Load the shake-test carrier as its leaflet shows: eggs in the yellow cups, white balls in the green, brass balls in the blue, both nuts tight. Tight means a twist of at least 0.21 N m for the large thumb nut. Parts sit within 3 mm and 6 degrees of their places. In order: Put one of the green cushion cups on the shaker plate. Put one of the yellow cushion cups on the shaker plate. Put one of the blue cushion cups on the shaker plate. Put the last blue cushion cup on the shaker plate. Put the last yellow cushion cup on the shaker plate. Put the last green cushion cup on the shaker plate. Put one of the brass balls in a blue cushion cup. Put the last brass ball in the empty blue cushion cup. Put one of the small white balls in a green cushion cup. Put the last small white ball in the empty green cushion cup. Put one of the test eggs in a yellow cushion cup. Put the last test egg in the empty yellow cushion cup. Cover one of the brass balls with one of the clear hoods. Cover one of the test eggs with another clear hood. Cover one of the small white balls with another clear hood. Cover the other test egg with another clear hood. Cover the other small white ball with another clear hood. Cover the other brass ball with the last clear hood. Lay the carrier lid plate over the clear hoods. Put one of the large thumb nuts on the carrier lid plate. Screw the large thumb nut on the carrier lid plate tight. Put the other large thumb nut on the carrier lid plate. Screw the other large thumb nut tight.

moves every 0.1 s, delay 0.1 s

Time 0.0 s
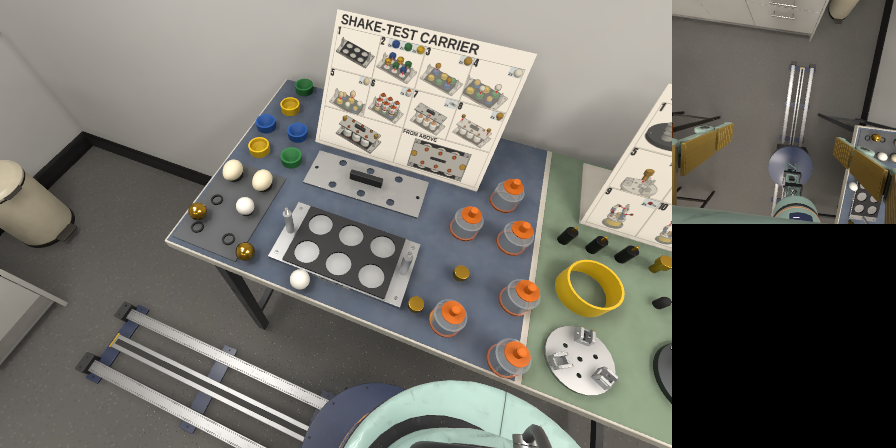C559 R363573255500600500538500592176e453413242

hold
B497500500
B488500500
B475500500
B463500500
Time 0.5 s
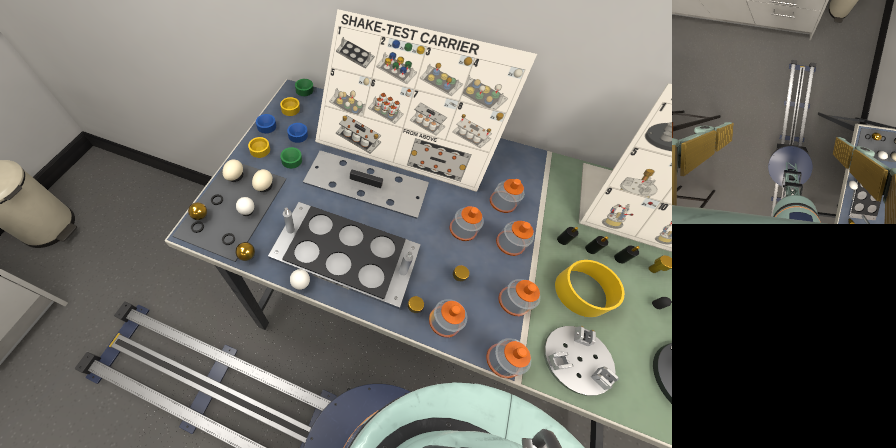C559 R369573252501600500538500592176e457414240

B453500500
B446500500
B441499500
B439499500
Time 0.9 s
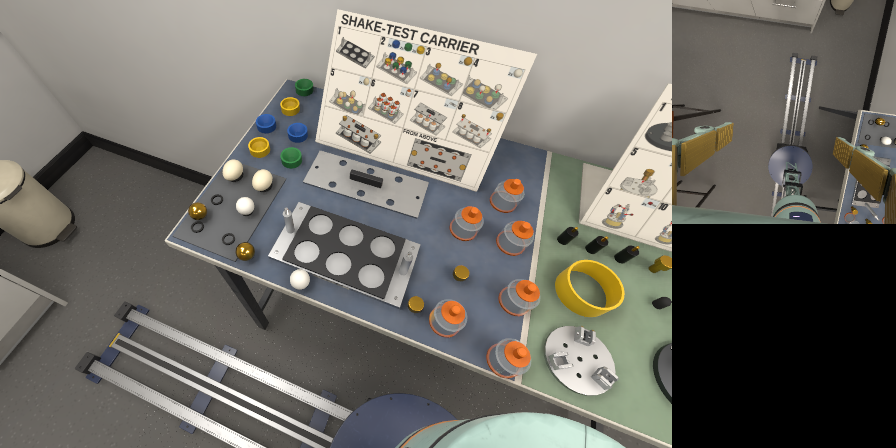C559 R388573245501600500538500592176e478414232

B439500500
B442500500
B448500500
B456500499
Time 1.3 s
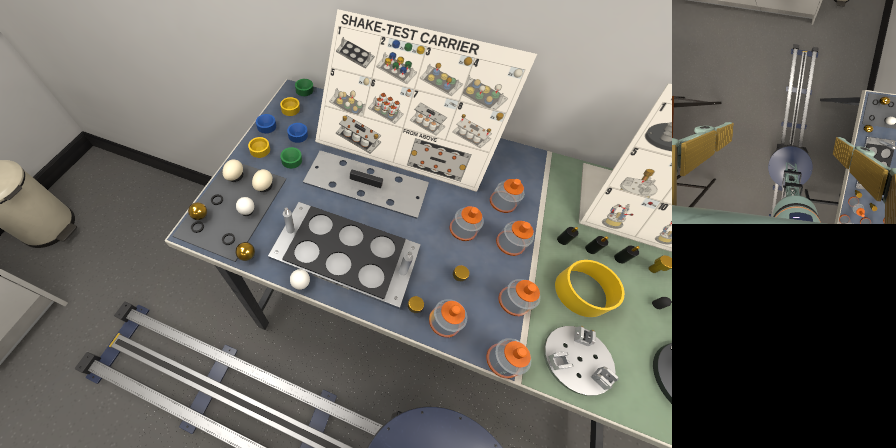C559 R411573235500600500538500592176e501413222

B466500499
B477500500
B490500500
hold
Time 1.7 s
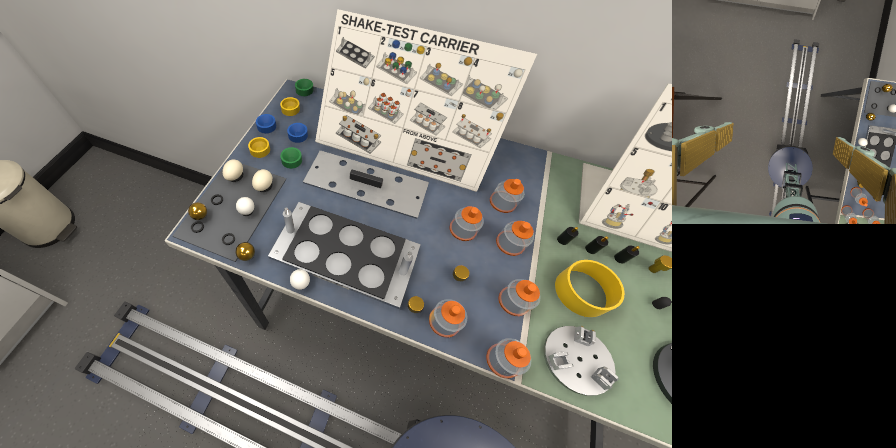C559 R421573231500600500538500592176e511413218

hold
hold
hold
hold
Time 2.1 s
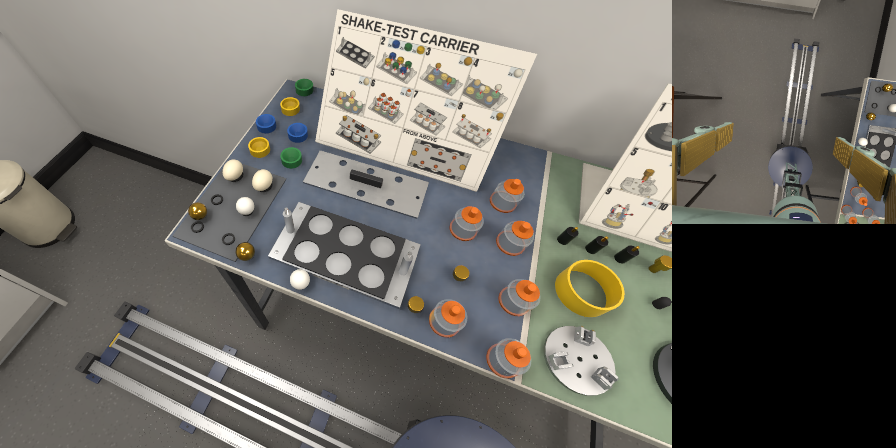C559 R421573231500600500538500592176e511413219

hold
R500502500
R500506500e500507500
R500512500e501513500
R500518500e501519500
R500522500e500521500
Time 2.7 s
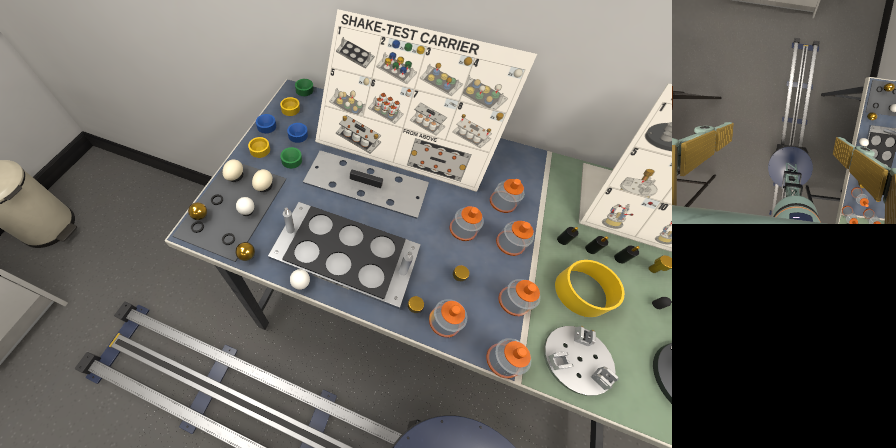C559 R421578231500600500538500592176e511418219

R500527500e497523500
R500526500e498522500
R500524500e499522500
R500521500e501521500
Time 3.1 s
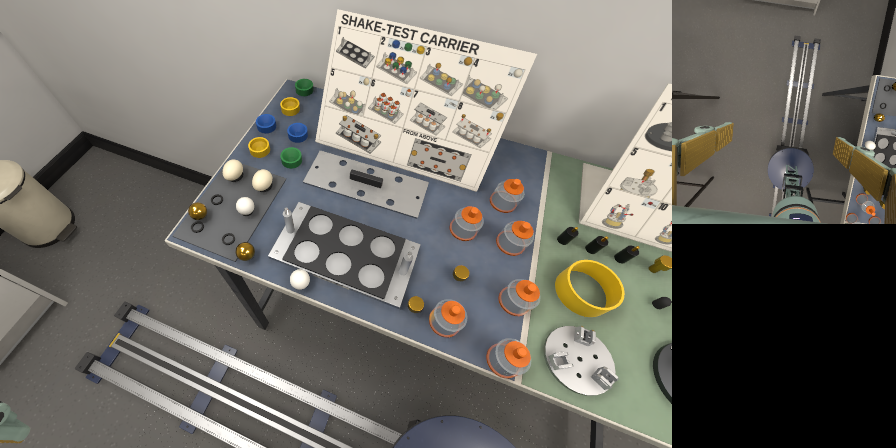C559 R421589231500600500538500592176e509428219

R500521500e501521500
R500520500e501521500
R500520500e501521500
R500521500e500521500
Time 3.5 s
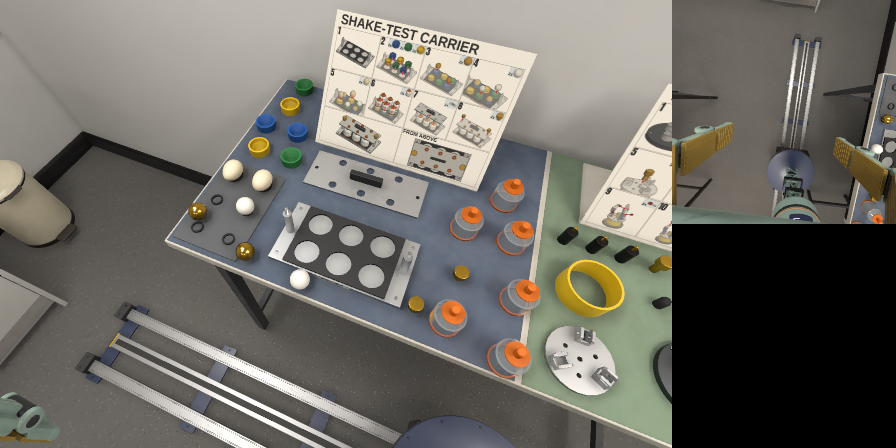C559 R421598231500600500538500592176e510437219

R500522500e500521500
R500522500e500521500
R500519500e501520500
R500519500e501520500
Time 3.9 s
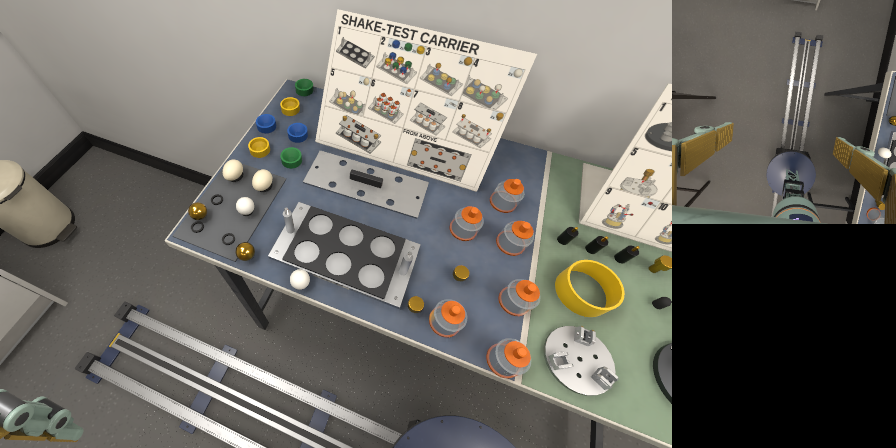C559 R421606231500600500538500592176e510446219

R500520500e500520500
R500520500e500520500
R500520500e500520500
R500519500e501520500
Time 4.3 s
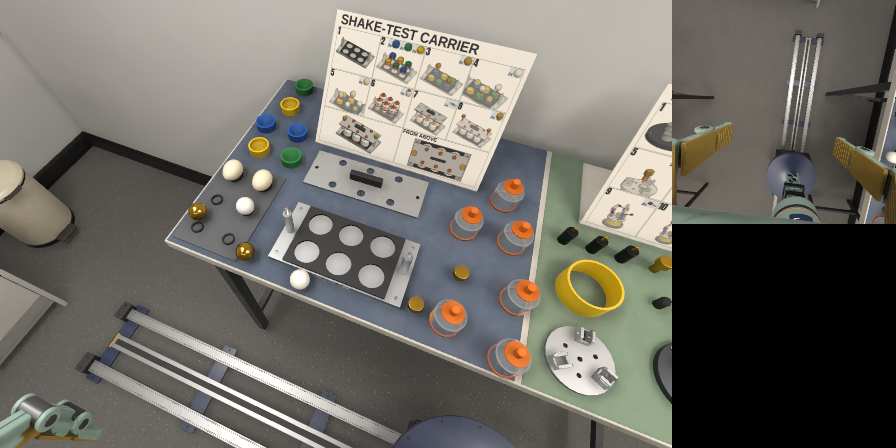C559 R421614232500600500538500592176e510455219

R500520500e501520500
R500517500e502520500
R500512500e504516499
R500506500e503509500
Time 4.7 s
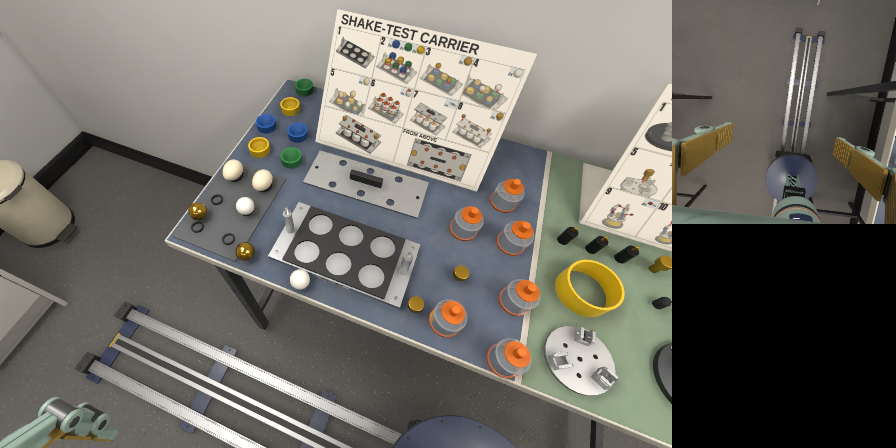C559 R421623232500600500538500592176e511463219

hold
hold
hold
hold
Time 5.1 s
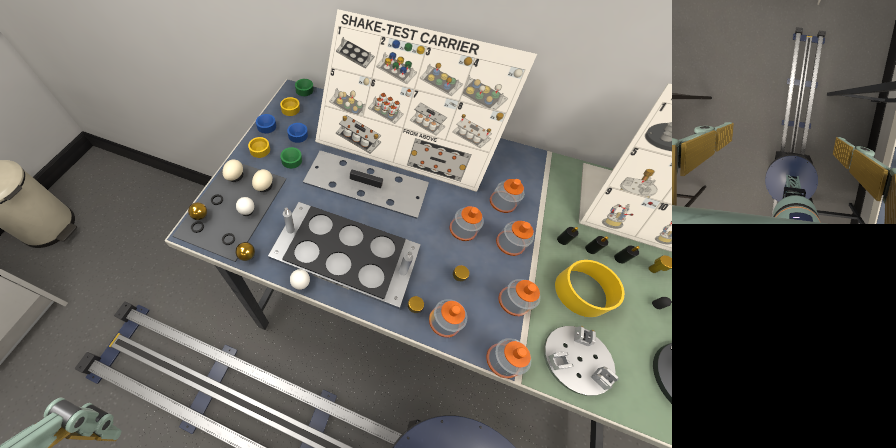C559 R421623232500600500538500592176e511463219

R500500501500500500460
R502500506500501500460
R503501513500502500460
R506501521500504500460
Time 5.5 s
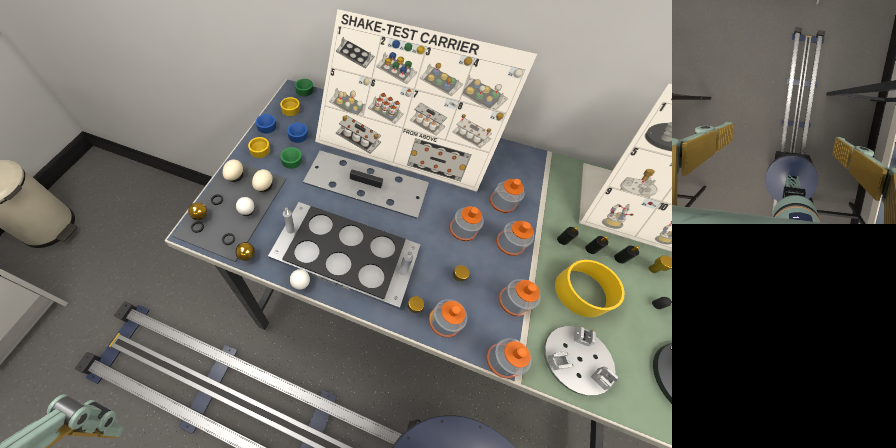C559 R421623234500600500540500592163e511463220

R507502528500506500460
R510501537500508500460
R512501543500510500460
R514501545501511500460
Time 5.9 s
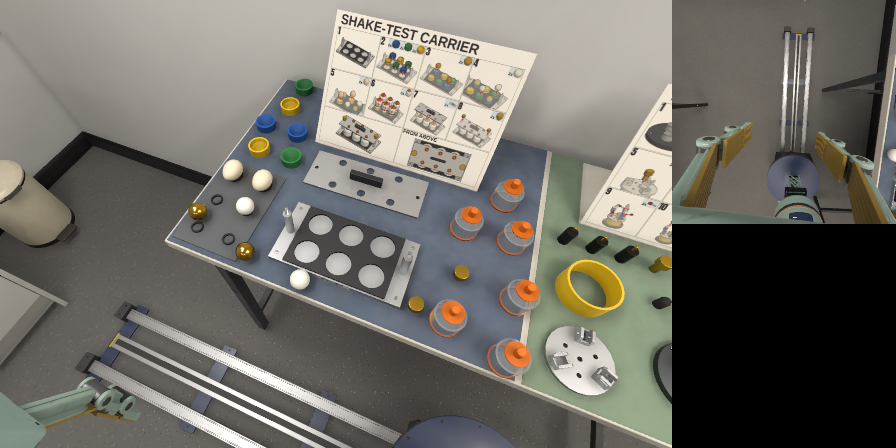C559 R426624251500600499552501585099e513463227

R514501545501512500469
R514502544502514499500
R514502545502515499500
R513502543502515499500
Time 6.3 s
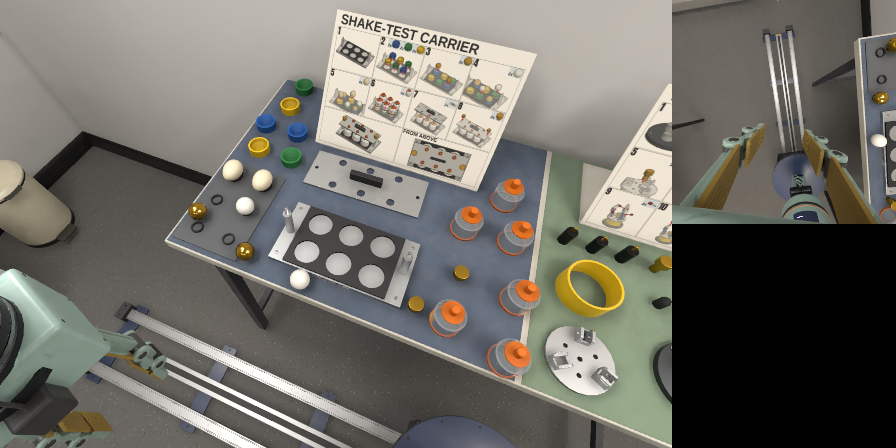C559 R432624268500600499566501575075e516463235

R513501544502515499500
R513501544502516499500
R513501545502516500500
R513501545502517500500
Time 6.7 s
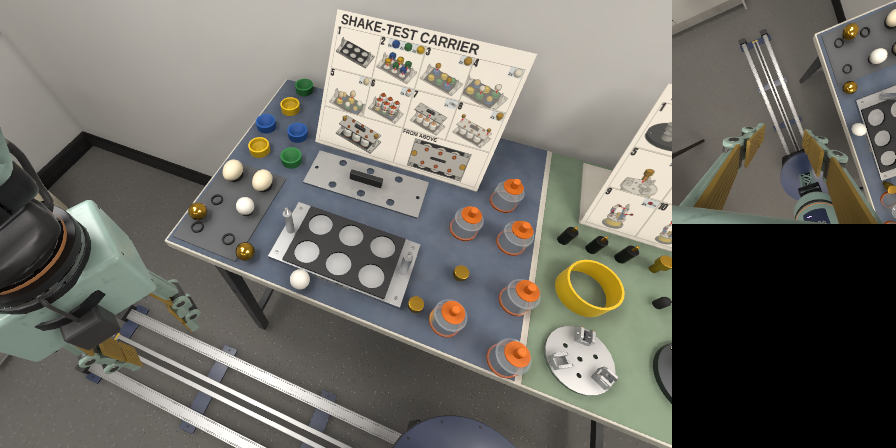C559 R437625287500600499582501557075e517464244

R513501544502517499500
R513502544502517499500
R513502544502517499500
R514502544502517500500
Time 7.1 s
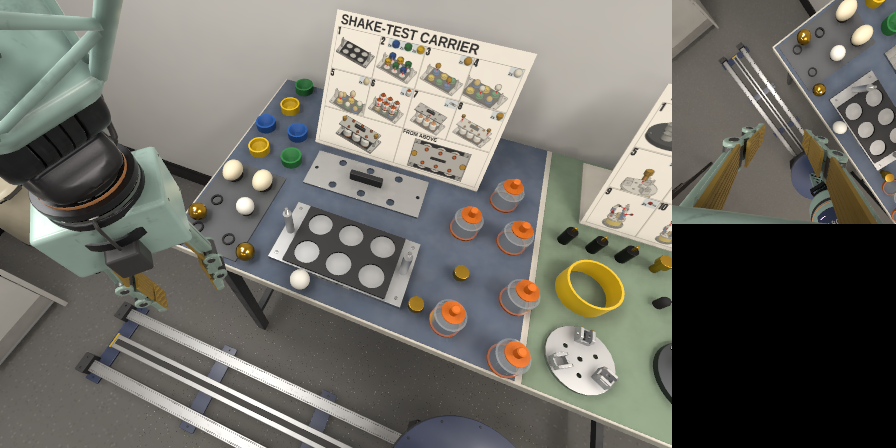C559 R443625306500600499594500535075e519467254

R513501545502517500500
R513501545502517499500
R513502544501517499500
R513502544502517499500
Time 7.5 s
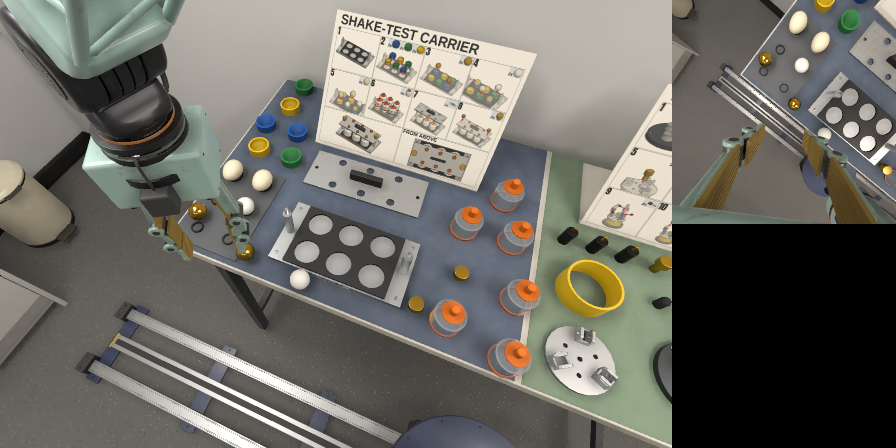C559 R449626324500600498600500510075e520470264

R514501545502516500500
R513501544502515500500
R513502546502514499500
R512502545502513499500
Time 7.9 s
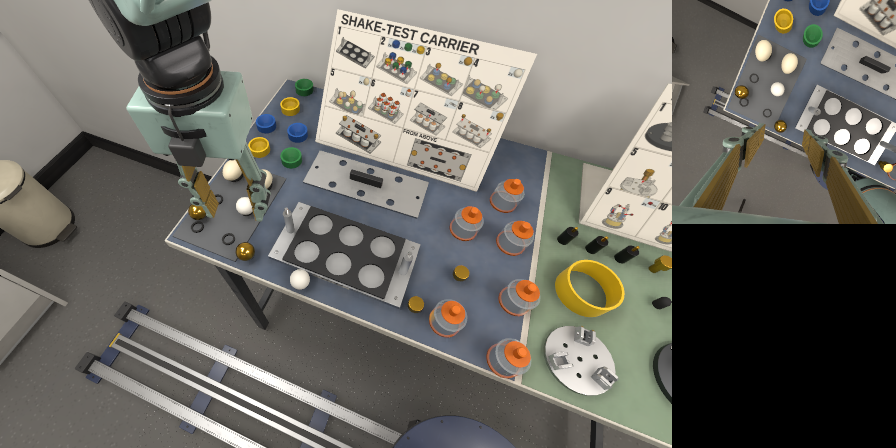C559 R456626346500600498599500484075e521474274

R511502545502513500500
R512502544502512500500
R512502544502511500500
R512505545501509500500
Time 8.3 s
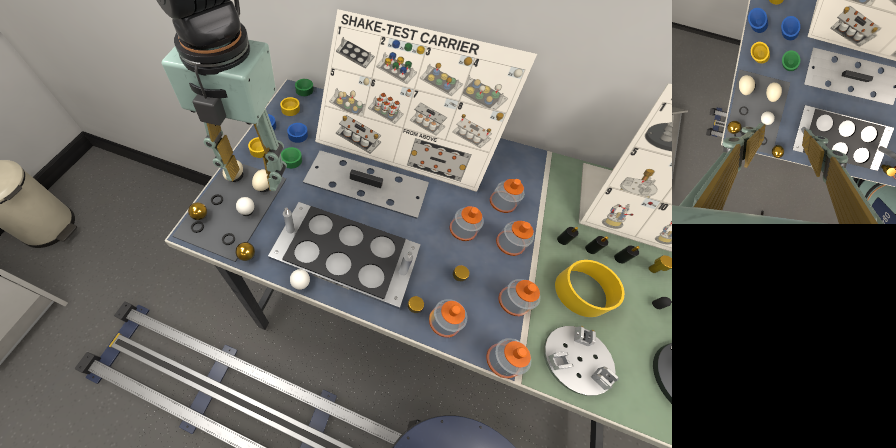C559 R461627363500600499595500469075e522479285

R511507545501508500500
R510510544
R509511543
R508514544
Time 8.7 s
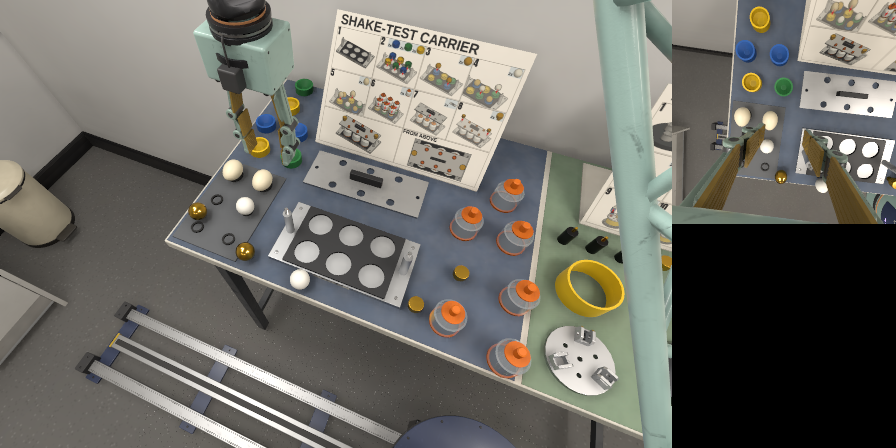C559 R465630382500600498593499462075e523487298

R508517542
R507521538
R506524531503500500500
R503526521
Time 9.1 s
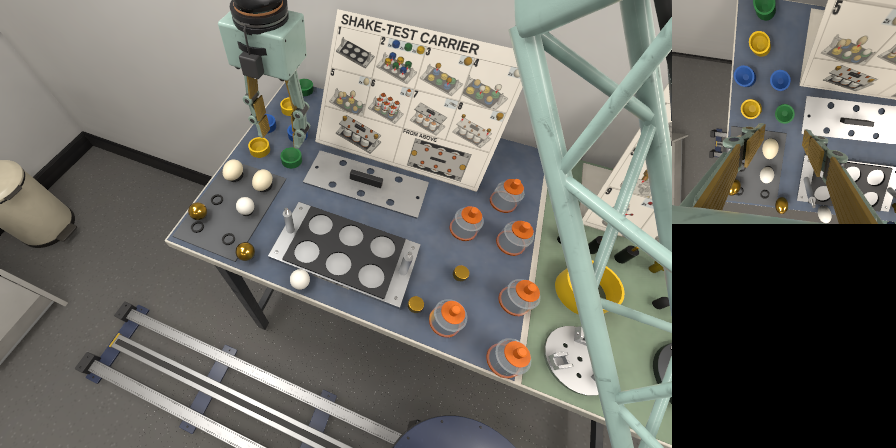C559 R469639398500600498592499462075e522498310

R501524511
R500520505502500500500
R501515501
R500508500
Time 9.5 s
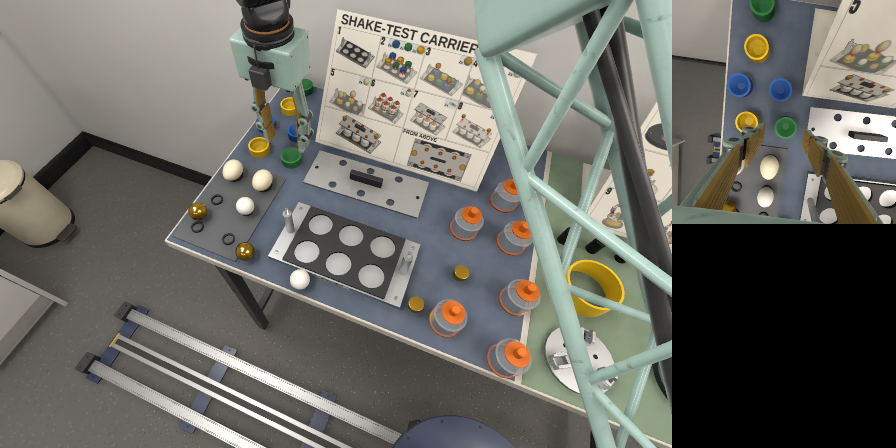C559 R470648401500600499592499462075e520502315

hold
hold
hold
hold
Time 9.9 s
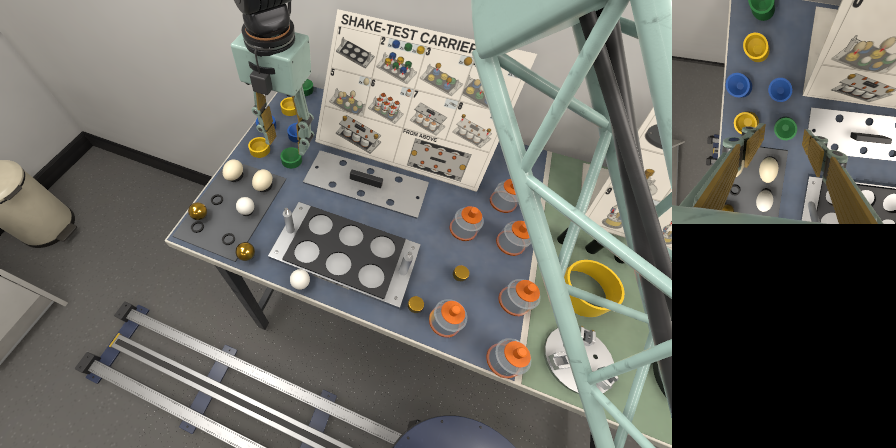C559 R469648401500600500592500462075e520502314

hold
hold
R499500500
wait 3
R501503500500500500493
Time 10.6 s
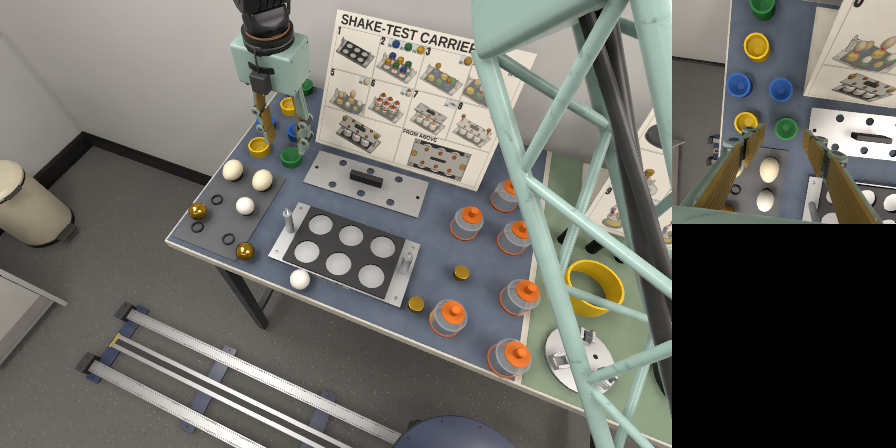C559 R469648401500600500592500462075e520502314

R501506500
R502510500
R502512500
R502515500
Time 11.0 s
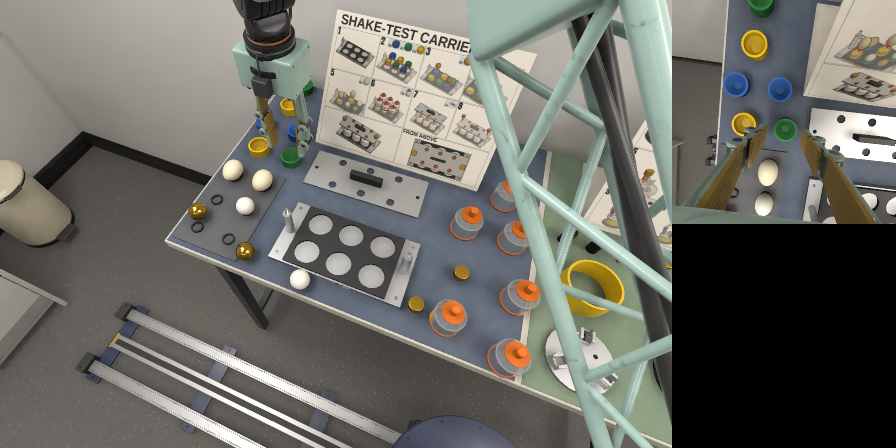C559 R470652401500600500592500462068e520504315

R502516499
R501515500
R501512500
R501509500
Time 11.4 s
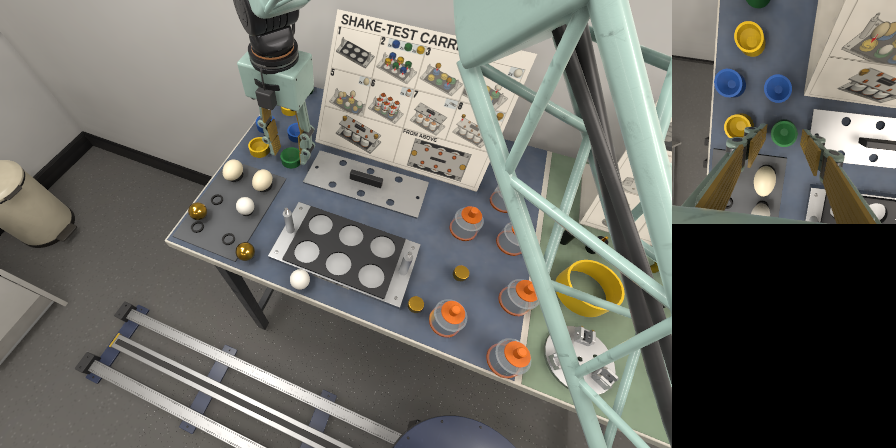C559 R470658401500600499592499462068e519506317

R500506500
R500503500
hold
hold
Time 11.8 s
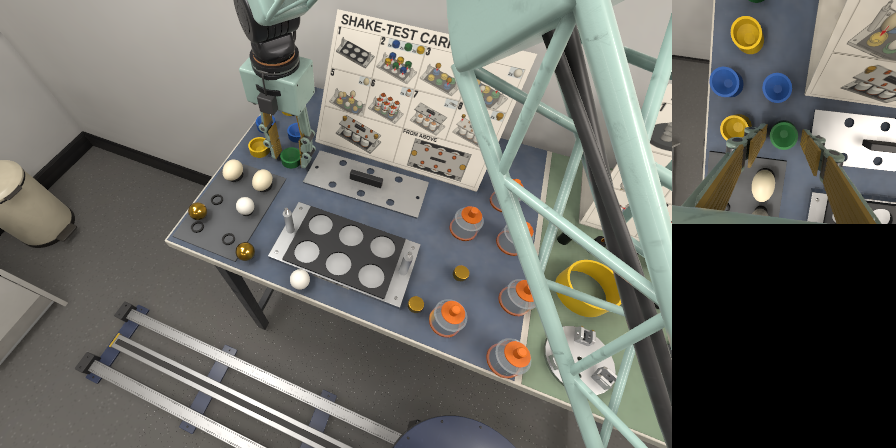C559 R471660401500600500592500462068e519507318

R500500500500500500478
hold
hold
hold
hold
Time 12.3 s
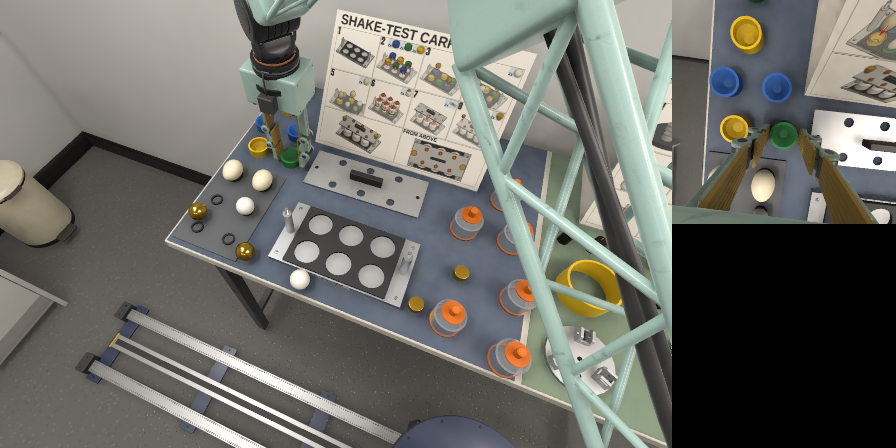C559 R471660401500600500592500462051e519507318

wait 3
R500494500
R500487500
R500478500
R502473498
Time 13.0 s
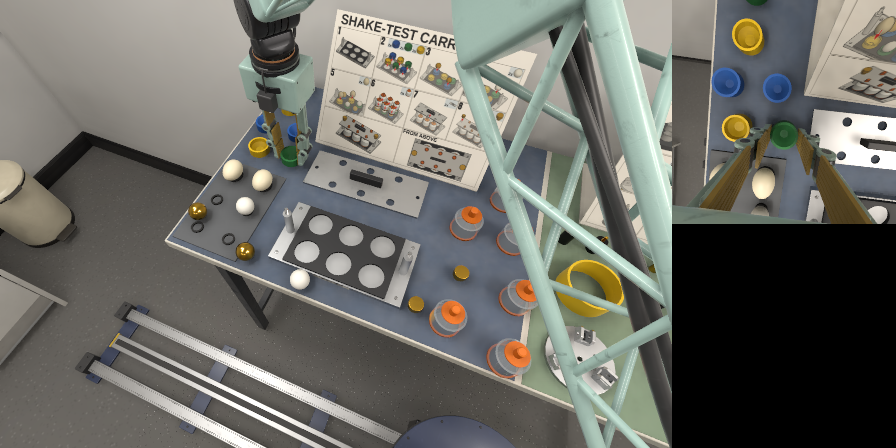C559 R471656401500600500592500462051e520504316

R508470490
R515472482
R523482474
R527493469
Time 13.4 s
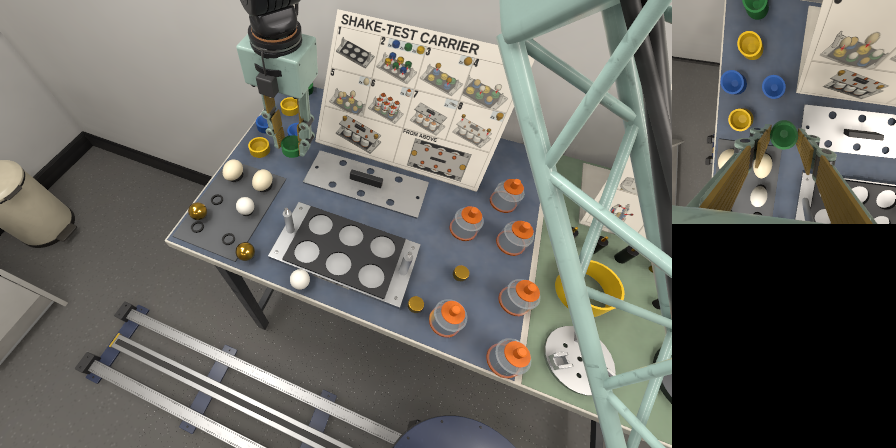C559 R475645396500600501592501462051e526494308

R529499467
R529498466
R529499466
R528500466
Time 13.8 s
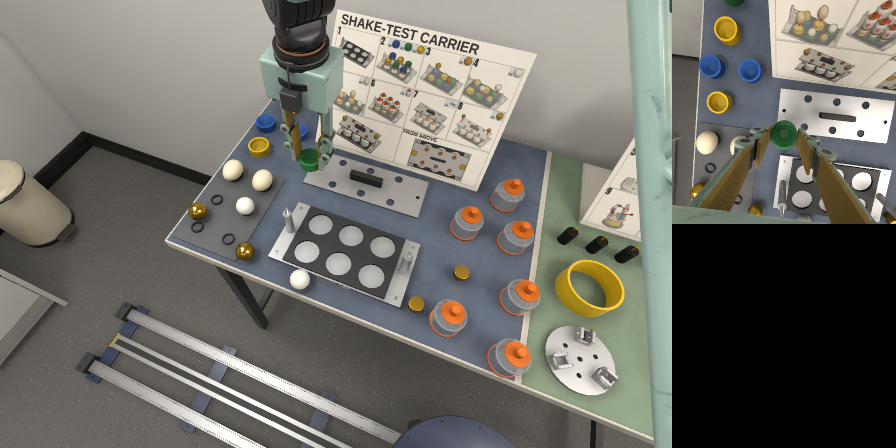C559 R489644379499600501592501462051e533483299

R528500467
R528500468
R529500467
R528500467
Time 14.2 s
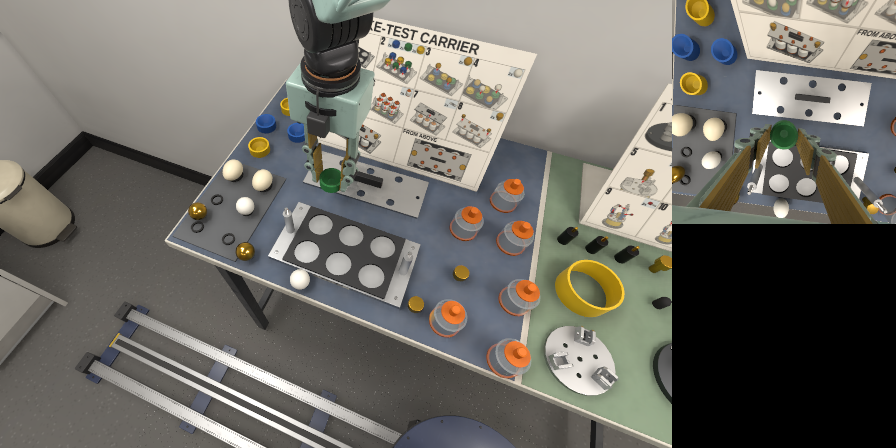C559 R499644367499600501592501462051e540475291

R528499467
R529499467
R529499467
R528501468
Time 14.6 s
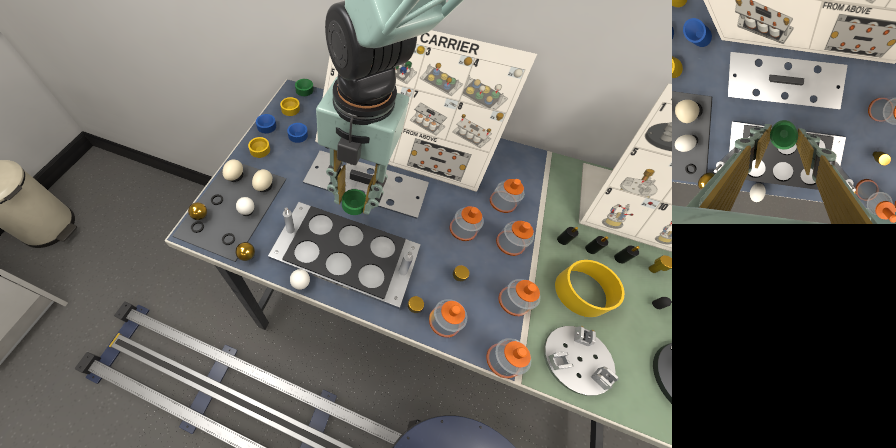C559 R513644351499600501592501462051e547468282

R526505469
R523511474
R516517482
R509520490
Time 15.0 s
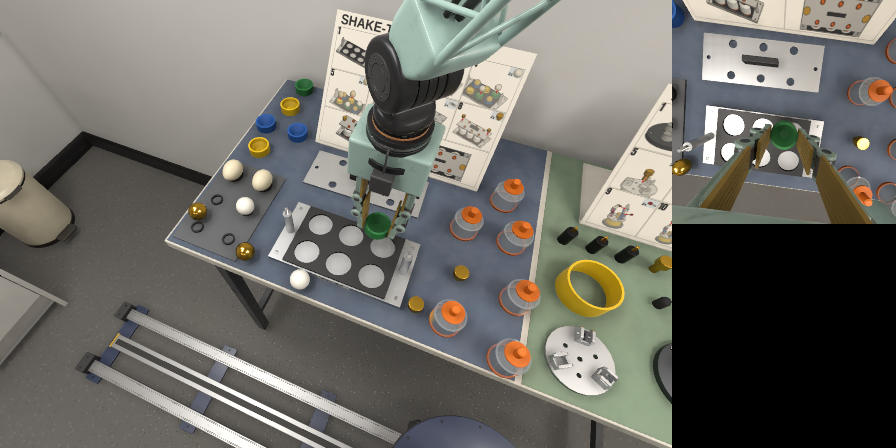C559 R522647340499600501592501462051e551466279

R504518495
R501513498
R500507499
hold
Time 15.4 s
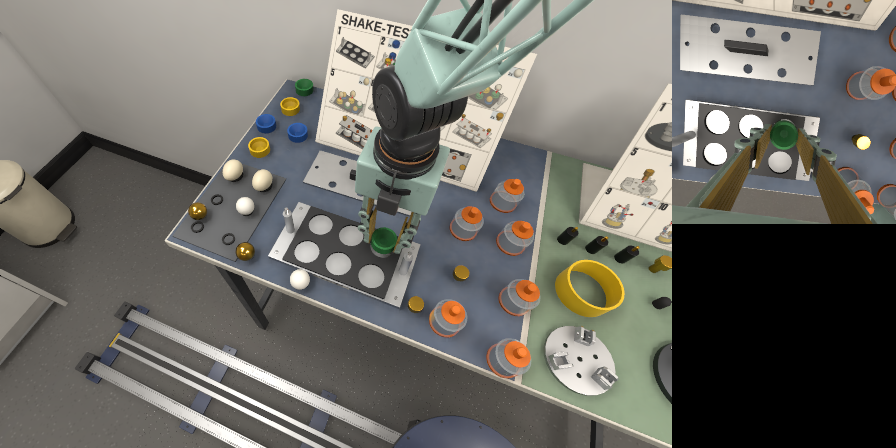C559 R523654338500600499592499462051e549468283

hold
hold
hold
R501501500
R501503500
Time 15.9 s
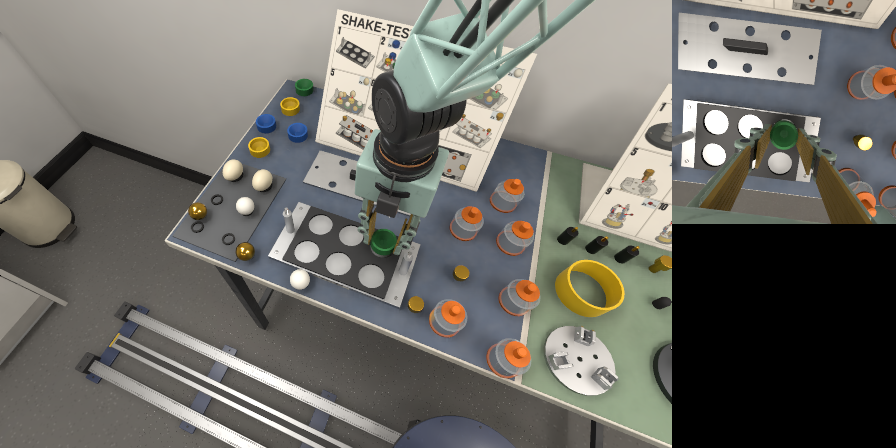C559 R523654338500600500592500462051e549468283

R500504500
R500504500
R500503500
R500503500
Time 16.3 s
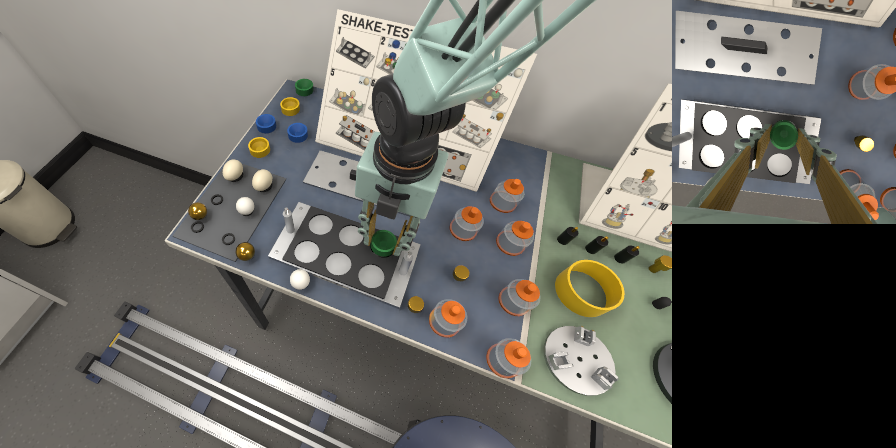C559 R524656338500600500592499462051e548469284

R500503499
R500504500
R500505500
R500504500
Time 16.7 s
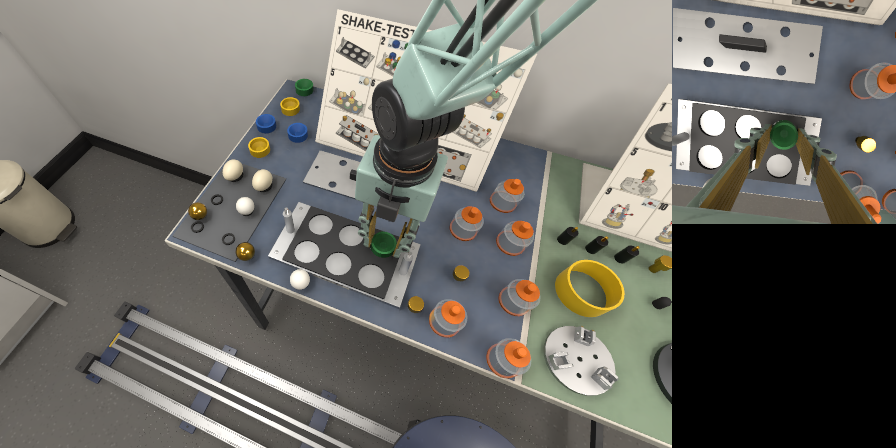C559 R524657338500600500592499462051e548470285

R500500500
hold
hold
hold
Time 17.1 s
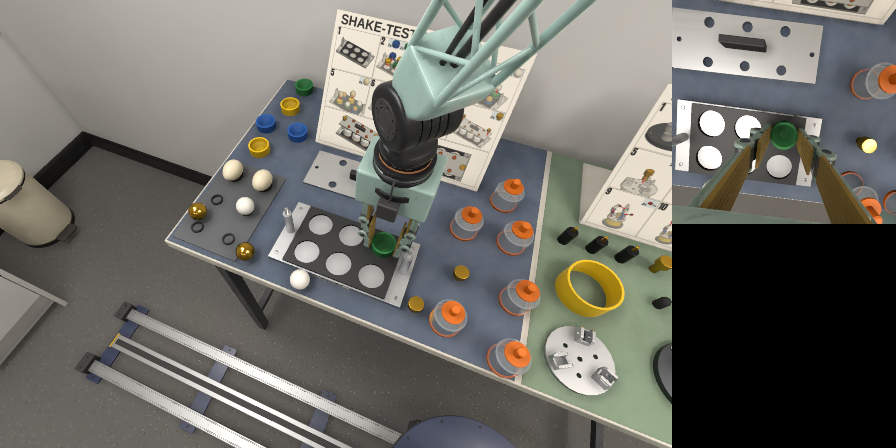C559 R524657338500600500592500462051e548470285

hold
hold
R499500500500500500514
R499500500500500500513
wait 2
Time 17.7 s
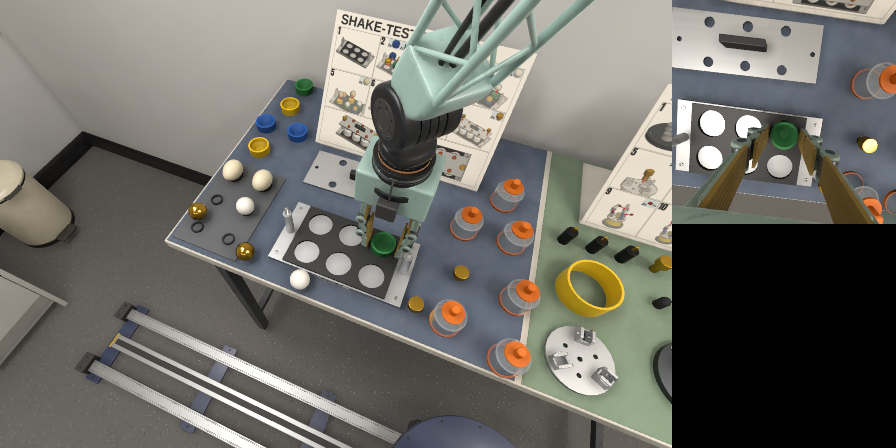C559 R523657338500600500592500462064e547470285

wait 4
R501500500
hold
hold
hold
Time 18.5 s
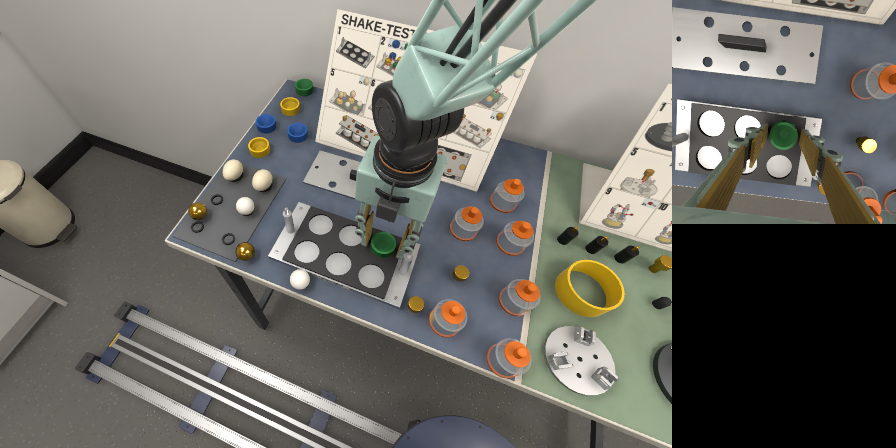C559 R524657338500600500592500462064e548470285

R500493500
R500485500
R499477501
R496474506
R487477518
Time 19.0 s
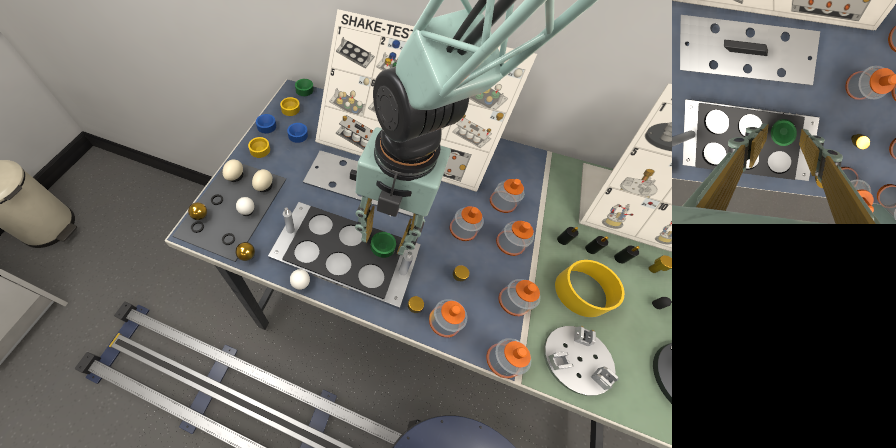C559 R523650339500600500592500462064e550466279

R478484530500500500506
R473493537
R471497539
R470500540
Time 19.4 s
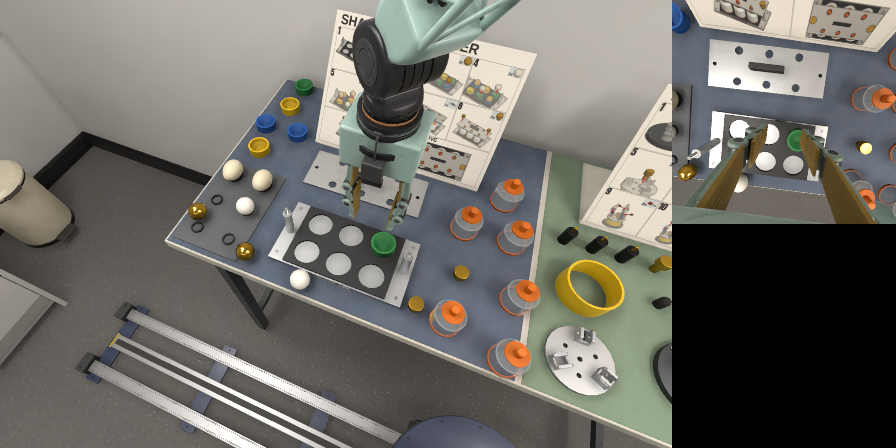C559 R513643353501600499592499462070e546470284

R470502539
R470501538
R468501537
R465501534
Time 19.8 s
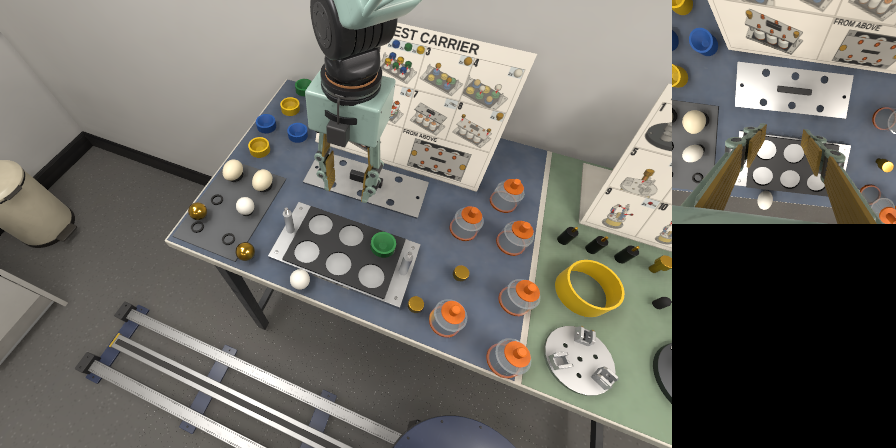C559 R502643368501600499592498462070e538478294

R463502531
R461501529
R460501529
R460501529
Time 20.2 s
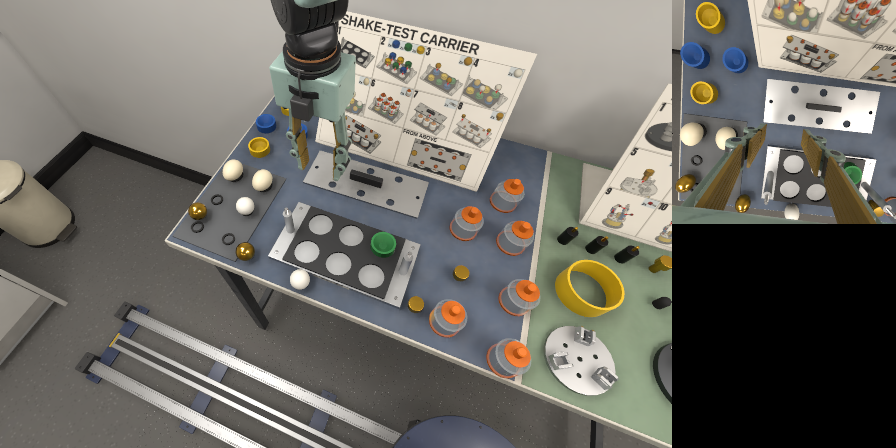C559 R484643383501600499592498462070e529487302

R461501529
R461501530
R461501530
R461501530
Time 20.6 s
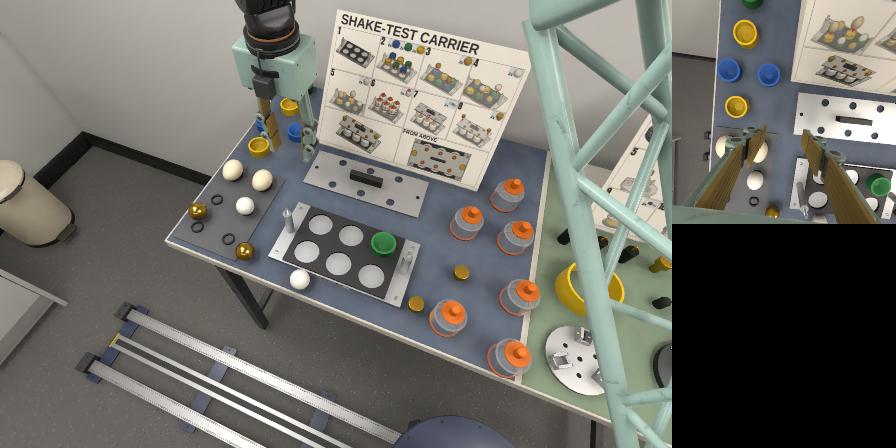C559 R469643394502600499592498462070e520499310

R462502529
R465507527
R469513524
R478519517
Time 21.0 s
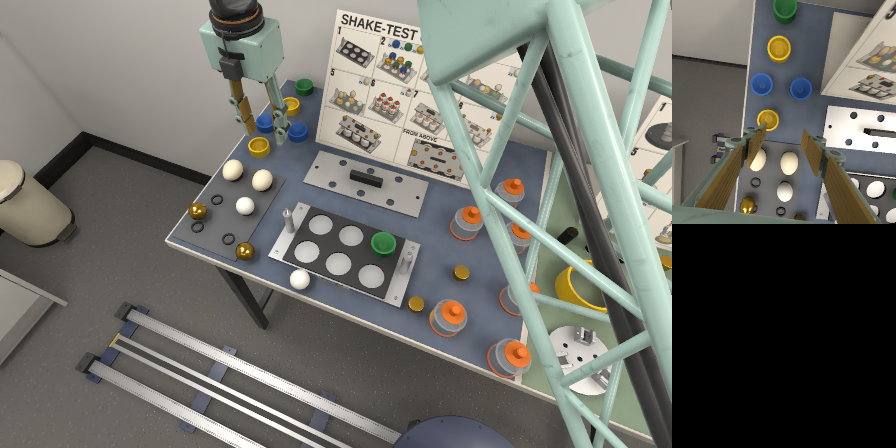C559 R454645406502600499592498462070e511513318

R488523509
R496521504
R500516502
R501508500
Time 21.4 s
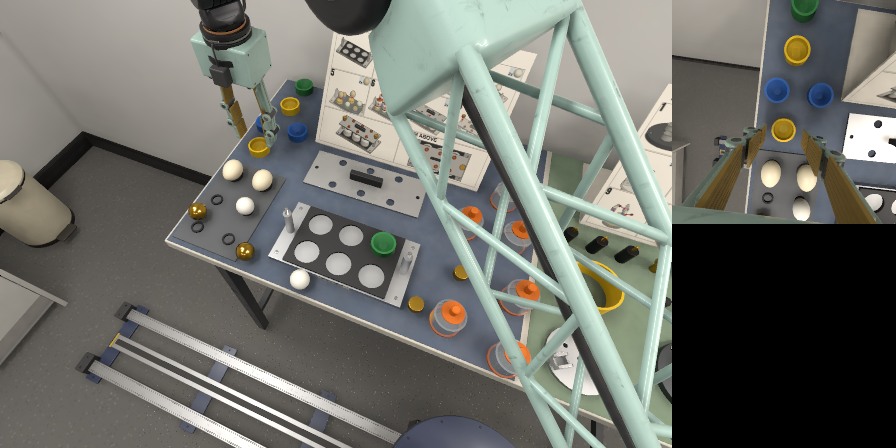C559 R450654410501600499592499462070e508519321

R500503500
hold
hold
R500503500
